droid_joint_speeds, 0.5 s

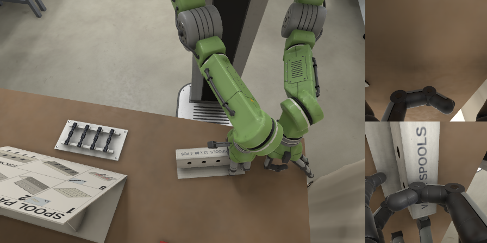R joints -24 10 53 32 137 132 -31, 489 14 37, -19 1 -98, -97 -14 19, 21, tips 19 -61 146, 18 -25 94, -18 17 147, -18 -39 145. L joints -10 -21 61 57 145 97 66, 526 141 -2, 28 4 -96, 8 100 6, 126, tips 18 99 131, 18 -112 119, -18 22 97, -18 103 128. Torso joints 738. Base. Camera 730 -121 692, -45 -4 -89, -7 100 -1

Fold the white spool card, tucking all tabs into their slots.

[0.00, 0.00, 0.01, 0.00, -0.01, 0.01, -0.01, 0.84, 0.000, 0.000, 0.000, 0.000, 0.000, 0.000, 0.000, 0.000, 0.000, 0.000, 0.000, 0.000, 0.00, 0.00, 0.00, 0.00, 0.00, 0.00, 0.00, 0.00, 0.000, 0.000, 0.000, 0.000, 0.000, 0.000, 0.000, 0.000, 0.000, 0.000, 0.000, 0.000, 0.000, 0.000, 0.000, 0.000]
